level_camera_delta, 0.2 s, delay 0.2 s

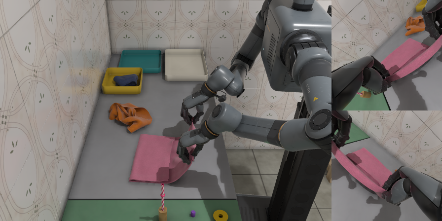R 107 794 1047, 3 100 0, -100 3 1, 1, tips 17 39 123, 24 56 124, 6 57 124, -13 51 121. L 88 791 842, 3 100 0, 99 -3 -17, 1, tips 18 -41 122, 25 -59 125, 6 -58 124, -13 -52 121. Base. Camera 1734, 0 58 82, 100 0 0

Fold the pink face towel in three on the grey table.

R455488505499500493499t503525488i499484494m500492496r500500500 L456490504498500493499t503476489i499517493m500509496r500500500
